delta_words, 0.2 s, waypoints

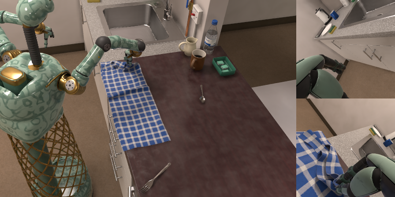R -43 1121 1348, 0 100 -1, -45 1 89, 0, tips 11 33 105, 18 40 105, 3 41 106. L -490 1067 1446, 0 100 0, -15 0 -99, 81, tips 13 10 103, 18 -89 104, 3 -89 105. Camera 1173, 4 72 69, 100 -5 0

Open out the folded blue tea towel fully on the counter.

R right 10 up 20 away 50 tipaway 4 cw 7 tipleft 1t507538476i496476485m502485491 L right 0 tipaway 0
